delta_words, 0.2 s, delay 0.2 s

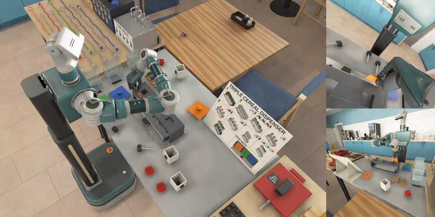R -153 1154 948, 3 100 -9, -86 -2 -52, 0, tips 15 36 125, 17 50 125, 6 43 69, -10 41 61, -22 40 56. Base. Camera 1320, 0 82 58, 100 0 0

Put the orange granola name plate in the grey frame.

R down 5 tipaway 0t501507498i500499499m500500501r500500500l500500500 B500500500
